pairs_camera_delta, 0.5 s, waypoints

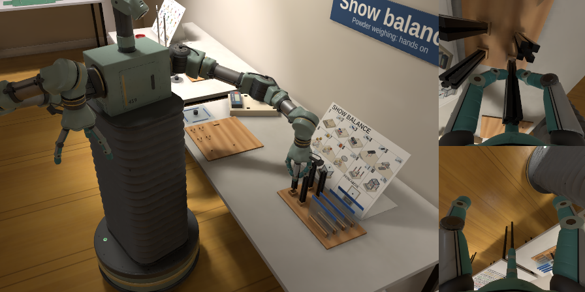R -396 10 1120, -2 82 58, 77 -36 53, 142, tips 0 -82 147, 71 41 147, -71 41 147. L 297 114 1468, -2 82 58, -34 54 -77, 17, tips 0 17 146, 13 -8 145, -15 -9 146. Base. Camera 1029, 2 -82 -58

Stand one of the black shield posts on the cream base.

R: position x=+0 y=+0 z=+0 | L: position x=+0 y=-5 z=-3 rotation rx=+0.0 ry=-0.1 rz=+0.0 grip=-15 thumb thumb_x=+0 thumb_y=-8 thumb_z=-3 index index_x=-7 index_y=+4 index_z=-4 middle middle_x=+8 middle_y=+8 middle_z=-5 | base forward=+0 left=+0 turn_left=+0.0
